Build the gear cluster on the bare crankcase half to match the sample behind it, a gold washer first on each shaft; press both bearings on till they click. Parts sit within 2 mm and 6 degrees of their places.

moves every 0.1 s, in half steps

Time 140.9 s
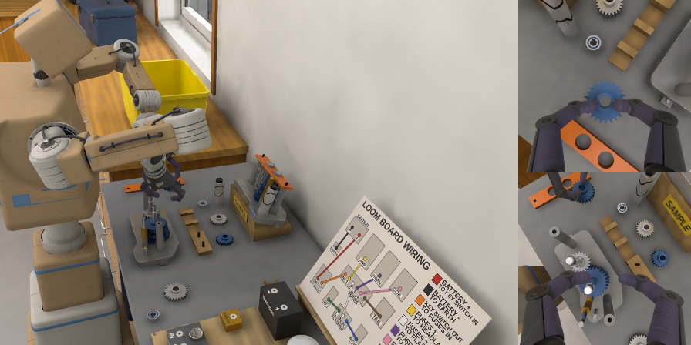C531 R444711556511591540597500474036t500473630i500526631e467620492 L438732612535591479450500413019t500519630i500483631e390637666

R560500460500540500500 L495430424500520500500
R561502458500540500500e504498465 L494432415500522500500e540450451
R559504457498540499500e502496468 L494438409500522500500e542452446
R557504461499538497500e501500472 L494442409500522500500i500524484e541456443
R557506461501538498500e501504472 L494446404498524499500e539462438
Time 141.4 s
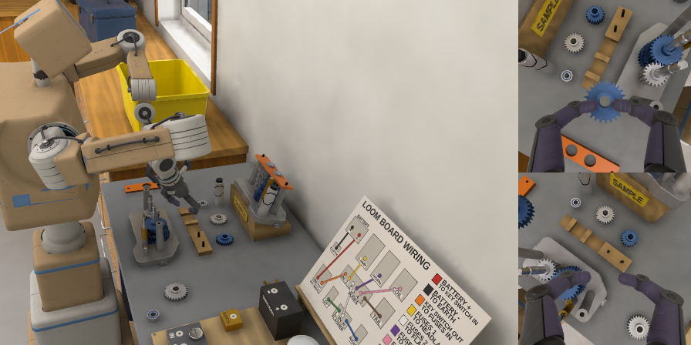C531 R460712546523591534582500443036t500473630i500526631e468620483 L437716591531591473435500424019t500519630i500483631e400625654

R559506462500540500500 L492448404498524499500
R557506461498538499500 L492454404500524500500
R557508461498540499500 L493456402500524500500
R558508459501540498500 L494464400498524499500
R557508461501538498500 L492474404498524499500
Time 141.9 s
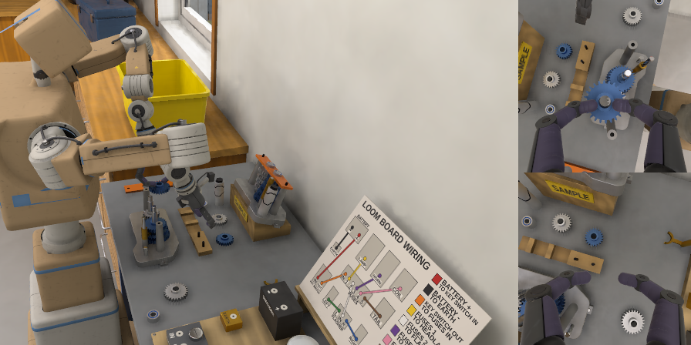C531 R476714535533591524557500418036t500473630i500526631e468621476 L436705566525591467420500440019t500519631i500483631e408617636

R557510463498538499500 L491492416498522499500
R557510463498540499500 L494510437498516499500
R558510464500540500500 L495518465498510499500
R558510464501538498500 L496518490
R557512463498538499500 L496510500
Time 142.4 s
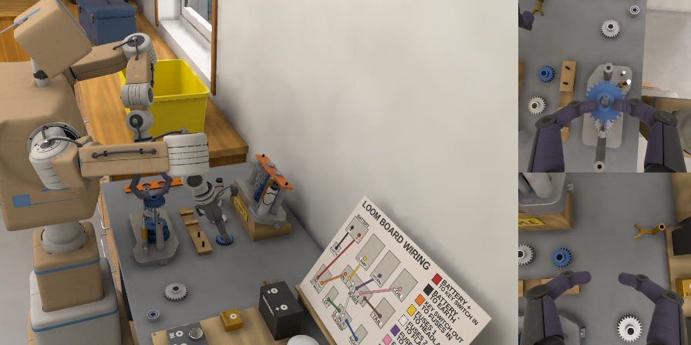C531 R492718525539591511526501403036t500473630i500526631e469624473 L435708551521591464413500450019t500519631i500483631e412620625

R557514463498538499500
R557514463501540498500
R557514461501540498500 L497496501
R557516461498540499500
R557516463498538499500
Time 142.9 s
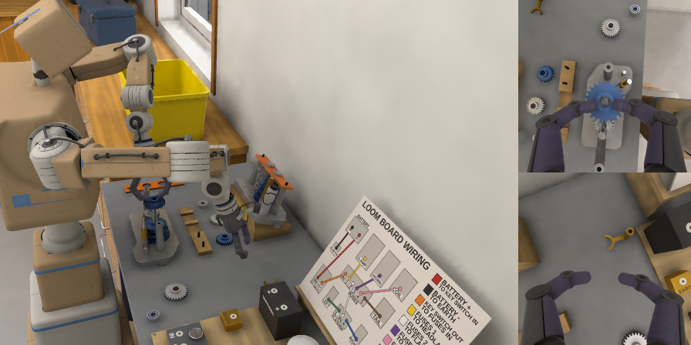C531 R508722515540592497491500400036t500473630i500526631e469629474 L435708551521591464413500450019t500519631i500483631e413621625

R556518465499538497500
R556518465501538498500
R557522463501538498500
R557526463501538498500
R553532466499536497500
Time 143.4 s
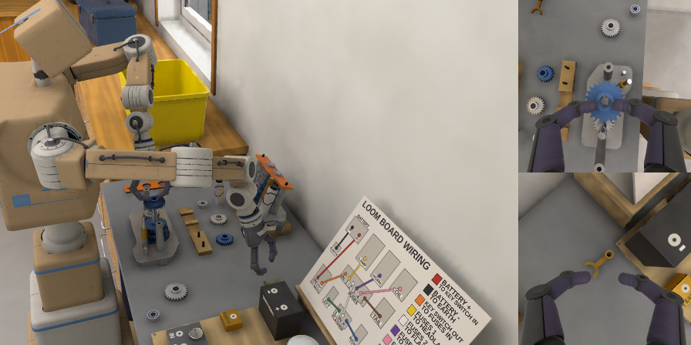C531 R523729505536592483458500409036t500473630i500526631e470636480 L435708551521591464413500450019t500519631i500483631e413621625

R545536471499532497500
R527534481499520497500
R512526492
R501514498501502498500
hold
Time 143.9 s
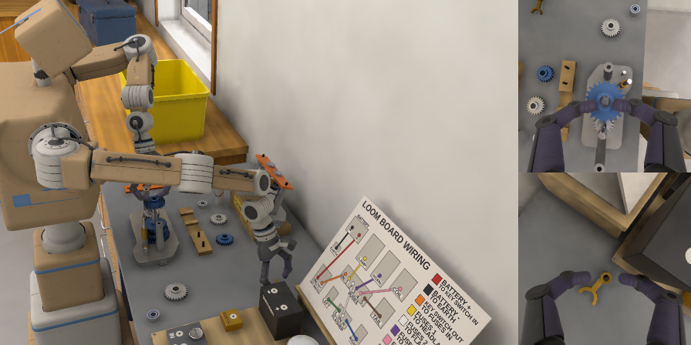C531 R531737500533591477444500417036t500473630i500526631e470645488 L435708551521591464413500450019t500519631i500483631e413621625

hold
hold
hold
hold
R492494503 L496498505
hold
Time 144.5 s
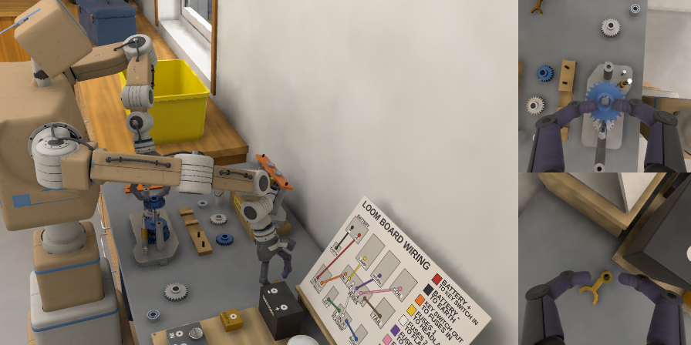C531 R530737500534591478444501417036t500473630i500526631e470645487 L435709552521591464413500450019t500519631i500483631e413621625

hold
hold
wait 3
Rt500502499i500497499 L494502504499500497500
Rt500506498i500491496 L493508506
Rt500502499i500496498 L494512504499500497500
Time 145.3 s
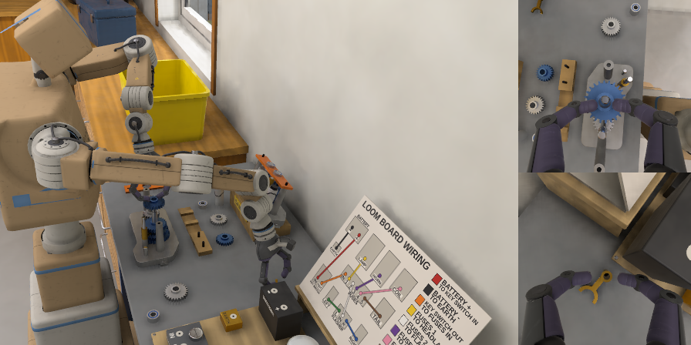C531 R530737500534591478444500417031t500476629i500523630e470645487 L435710552522590463413500450019t500519631i500483631e413622626

R496498500t500506498i500490496 L496514500
R494506498498502499500t500499501i500499501 L496520500
R492512494497502501500t500503499i500494499 L497524503
R493516497t500497502i500506503 L498528504
R494518498 L497532501
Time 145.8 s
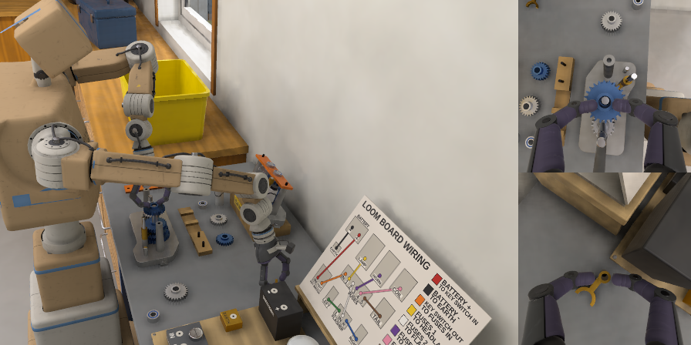C531 R530740500533591476443499418022t500479629i500517628e469647489 L435716552522590463413501450019t500519630i500483631e414627626

R496516498 L497536501
R496510500 L497536503
R495504502 L497528503
L497516503
L497506503
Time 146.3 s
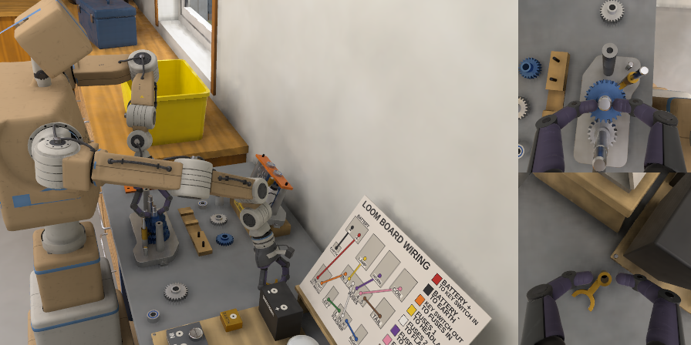C531 R530743500533591476443499418030t500476630i500523630e469649490 L435724552522590463413501450019t500519631i500483631e415633625

hold
hold
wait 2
Rt500506500i500495500 Lt500492495i500513493
Lt500499500i500501500
Rt500505500 L497494503t500502500i500498500
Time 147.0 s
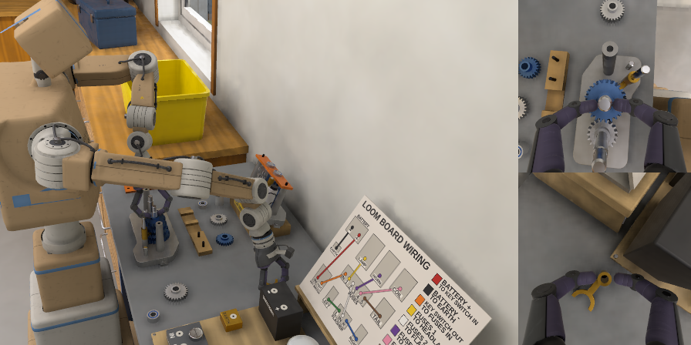C531 R530743500533591476443499418023t500480630i500520630e469649490 L435725552522590463413501450019t500519631i500483631e415634625

Rt500503500i500495500 L497490503t500505500i500495500
Ri500495501 L497476501t500510499i500490499
Rt500497500 L497458501t500507500
Ri500495500 L501442503498498499500t500503499i500495499
Rt500504497i500493495 L510434508498496499500
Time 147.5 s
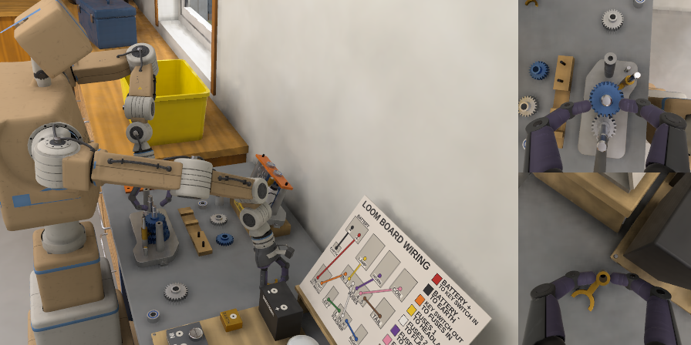C531 R530743500533591476443499418017t500480630i500513631e469649490 L435716553523590462414501449037t500527630i500474630e414628627

Rt500513494i500485490 L536452528498486499500
Rt500517491i500480486 L561478545498476499500e490484524
Ri500481488 L578506556496468498500
Rt500514492i500479487 L584522559496466498500
L582532558497468497500
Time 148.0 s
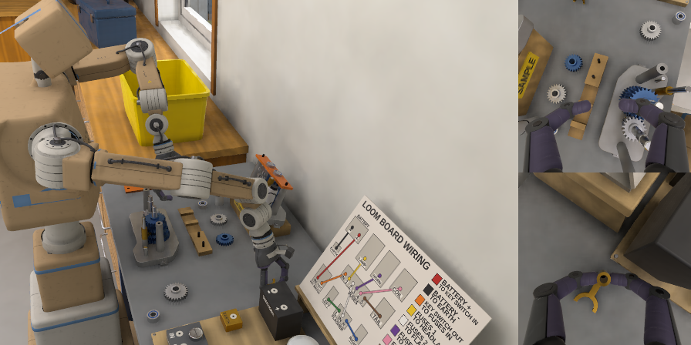C531 R530744500533591476443499418012t500484629i500513630e469649490 L453715565531589467428500431037t500527630i500474630e412626632

R496492500 L582540558497468497500
R496480500 L581546555497468497500
R496468500 L579552555498468495500
R496458500 L575558553498470495500
R494456498 L568562550500472496500
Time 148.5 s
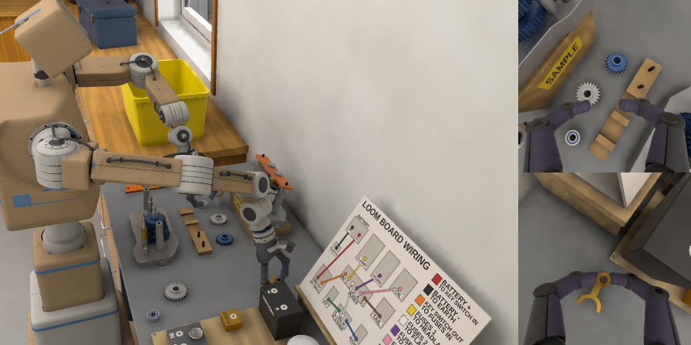C531 R530738500533591476443499418011t500484629i500512630e470646488 L475728579541588475449499414036t500527630i500474630e413638633

R494468498 L553564539500478496500
L535560525500484496500
L518548514
L505530504499496497500
L497512501
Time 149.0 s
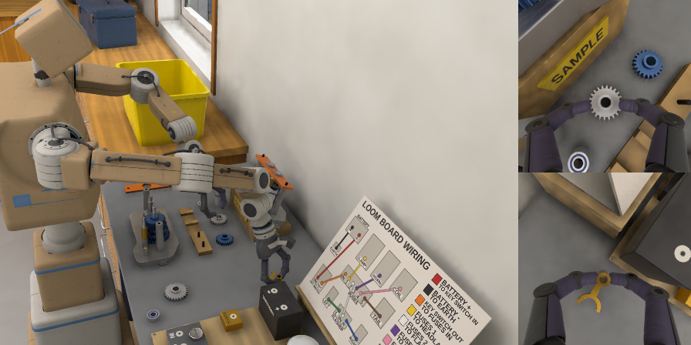C531 R530735499533591476443499418011t500484629i500512630e470643487 L482741584545587479458499409036t500527630i500474630e413649628

L496504500
hold
hold
hold
hold
L496496500
hold
L496496500
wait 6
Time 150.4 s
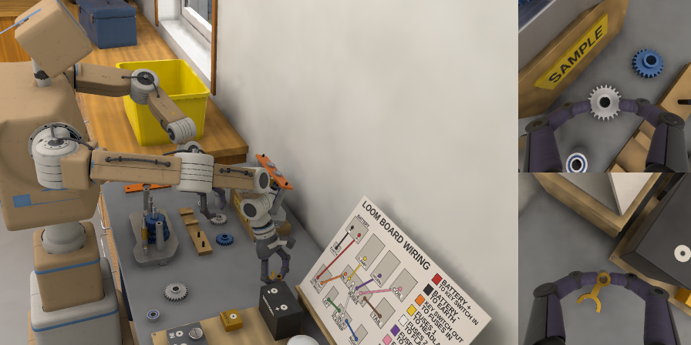C531 R530735499533591476443499418011t500484629i500512630e470643487 L482741584545587479458499409036t500527630i500474630e413650628

R477488508500506500500 L497508501502500501500t500494500i500505500
R456480517500512500500 L498518499
R430470527500518500500 L496520498
R413464533500522500500 L496516500t500498500i500505500
R401458541501526503500e499472517 Lt500499500i500505500
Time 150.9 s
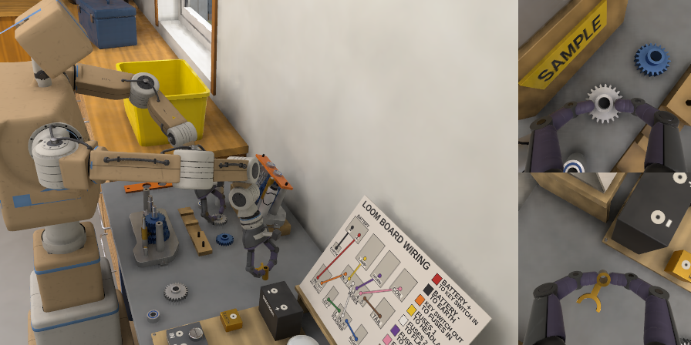C531 R518731504531591473434500425011t500484629i500512630e470639485 L482745584545587479458500409025t500521630i500479630e413653626

R394456541501528503500e496458535 Lt500503500e500508496
R394456542499530502500e491446553 Lt500502500i500501500
R393456540498530504500e487444557 L496498500t500498499i500504498
R394458541498530504500e482444560
R395460539498528504500e476446564 Lt500496499i500505498
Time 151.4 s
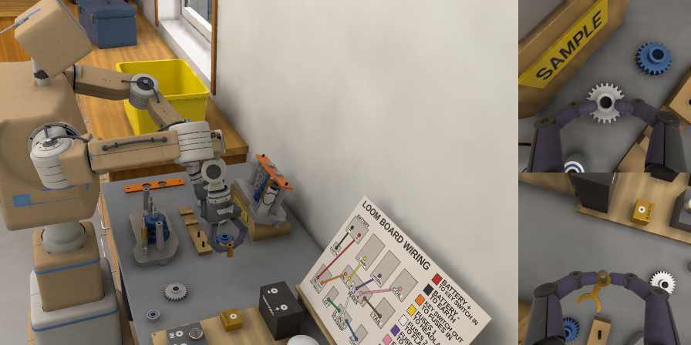C531 R492721514523592468418500443011t500484629i500512630e468626495 L482746584545587479458500409021t500521629i500483629e413653626

R395460539500528504500e469440563
R393460540500530504500e463440563 Lt500497499i500504499
R393460540501530503500e457442562
R394462541499530502500e461458553 Lt500496499i500505499
R394462541500530504500e460462549 Li500506498
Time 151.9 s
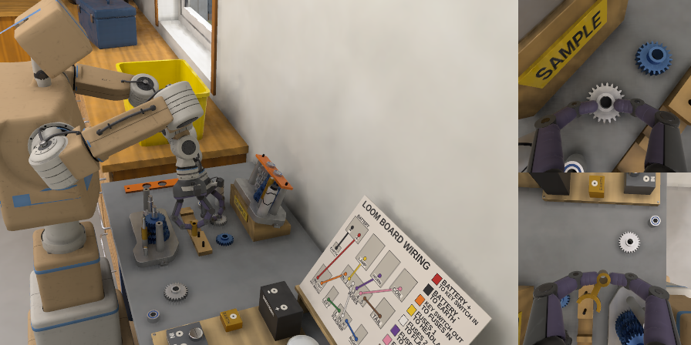C531 R465711524514592464407500465011t500484629i500512630e459611509 L482746584545587479458500409020t500520630i500484630e413653626

R394464541500530504500e465472542 Lt500495498i500507497
R394466541500530504500e467480538 Lt500494497i500509496
R394468541501528503500e462480539 L497496501t500493497
R398472538501528503500e465484537 L497484501i500510496
R406480534501526503500e473496534 L498470499
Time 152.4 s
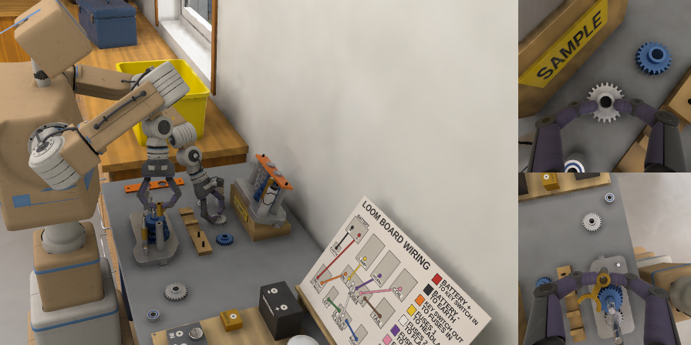C531 R439703534504593462401499489011t500484629i500512630e449605519 L482745584545587479458500409020t500520630i500484630e413653626

R426498526500520504500 L499458497t500491496i500512494
R449516518501512503500 L498456499t500491495i500514493
R475524509499506502500 L498468499
R490524502 Lt500490494i500515492
R498514499
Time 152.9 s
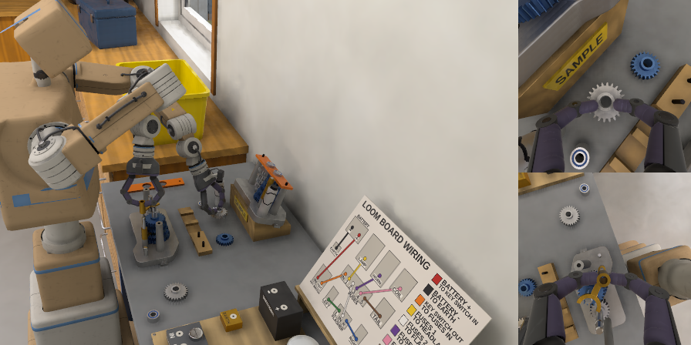C531 R428707538499592462400498499011t500484629i500512630e447609525 L482737584545587479458500409019t500520631i500484631e414647628

R498504499502500501500 Lt500489494i500517491
hold
Lt500488493i500518490
Lt500487492i500519488
hold
R499498497 Lt500486492i500520488
R500498496 Lt500485491i500521487
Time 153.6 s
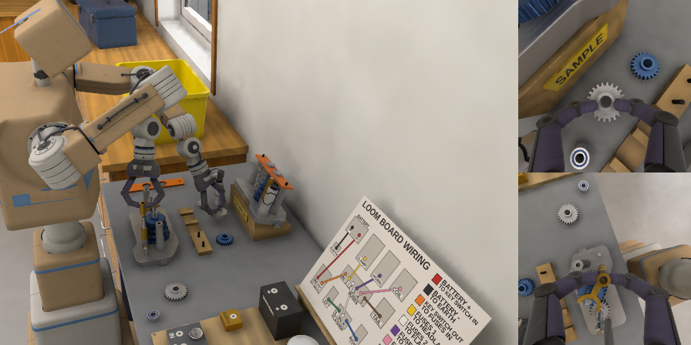C531 R428708539498593462400498499011t500484629i500512630e448610525 L482738584545587479458500409019t500520631i500484631e414647628

hold
Li500522485
L498496499
Lt500484490i500523485
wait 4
R498504495
R499512493503502499500
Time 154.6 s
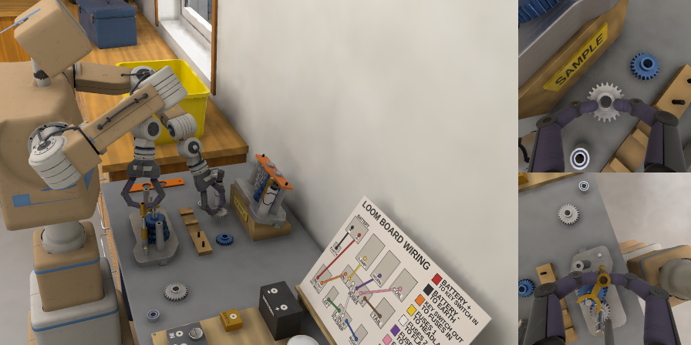C531 R429708538498593462400498499011t500484629i500512630e448610525 L482738584545587479458500409019t500519631i500484631e414647628

R499522493
R499530497
R498536499
R498536499
R498530499
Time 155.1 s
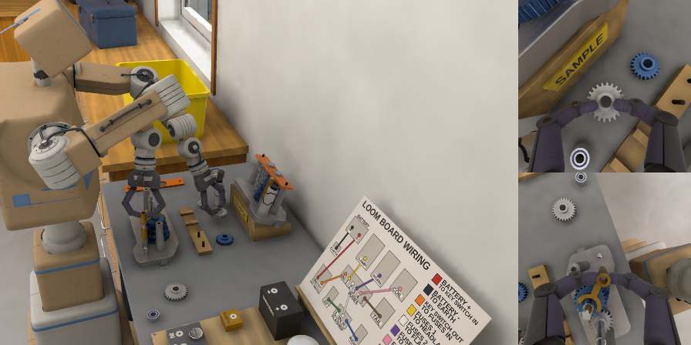C531 R429717537498593463400498500011t500484629i500512630e450616526 L482738584545587479458500409019t500519631i500484631e414647628

R498522499
hold
hold
R499498497
hold
hold
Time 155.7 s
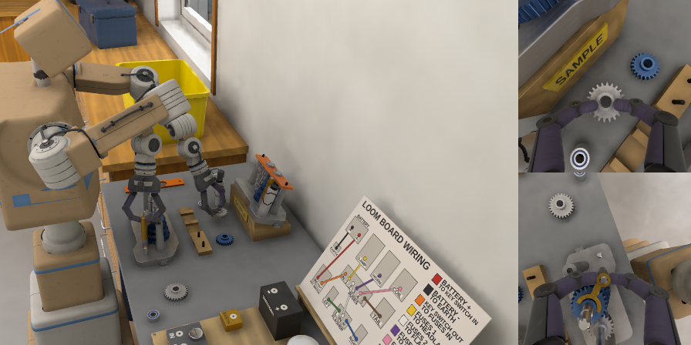C531 R429720537498593463400498500011t500484629i500512630e450619527 L482738584545587479458500409019t500519631i500484631e414647628

hold
R498496499t500507496i500489494
R498494499t500499500i500499500
Rt500498500i500502500
R498490499t500496500i500504500 L494494498
R499478497t500490501i500511499 L483484493500504500500
R500468496500498500500t500489500i500514499 L468472489500506500500
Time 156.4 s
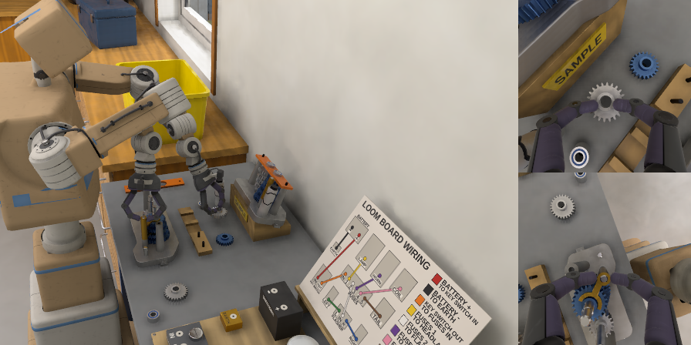C531 R429718537498593463400498500021t500479630i500517630e450617527 L481737583545587479457500410019t500519631i500484631e413647629

R507470483502486501500t500494500i500510500 L447456482500510500500
R517482470506476500500 L430442475502512501500
R524494462511468500500i500501501 L421434471502514501500
R527504457511466500500e521484461 L417434470502516501500
R528510458510466502500e521490461 L415434469500516500500
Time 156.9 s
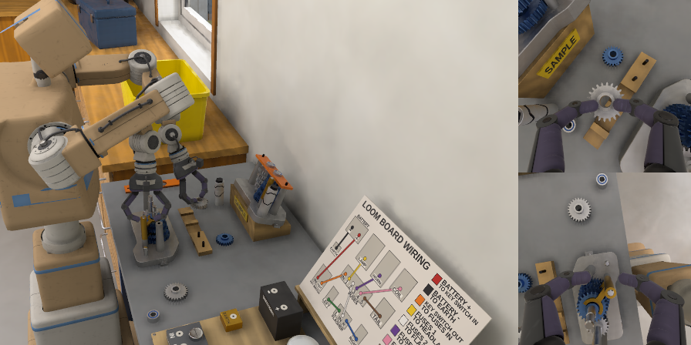C531 R434715530505595470402498479037t500473630i500527631e453611519 L464723577543587475448501415019t500519631i500484631e411635637

R528514458510466502500 L413434470502516501500
R527516457509466504500 L413436470502516501500
R526516459509466504500 L412440468502518501500
R526518459509466504500 L412446468502518501500e492448494
R527520457511466505500 L409452469502518501500e493450486
